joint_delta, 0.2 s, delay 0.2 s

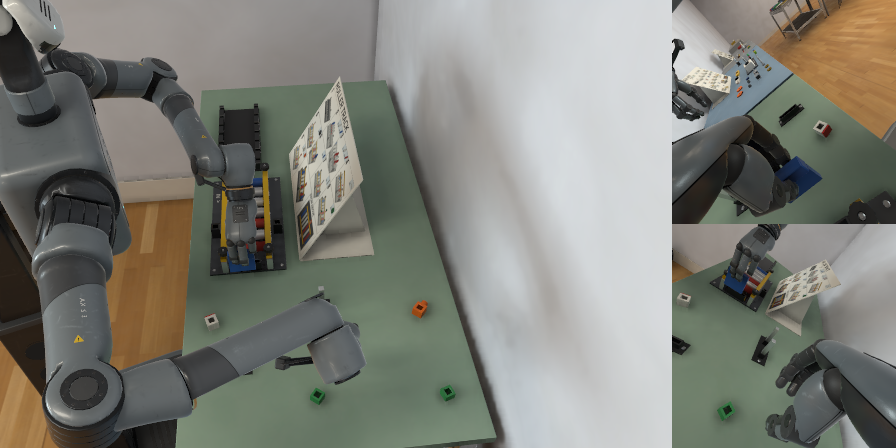R joints -31 85 17 113 115 -57 -60, 407 -421 952, 0 -1 -100, 50 87 0, 33, tips 17 22 123, 26 71 125, 6 71 125, -13 40 67. L joints 44 45 -72 127 69 -55 -25, 336 -49 896, 1 -1 -100, 30 95 -1, 10, tips 17 -33 123, 25 -60 124, 6 -59 125, -14 -43 56. Torso joints 716. Base. Camera 169 -945 1932, 29 63 -72, 91 -41 1

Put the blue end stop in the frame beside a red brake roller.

R501500499499500500500499t500500500i500500500m500499500r500501500 L480563517480567520400490t503476490i499513495m500513494r500500501 B500500500
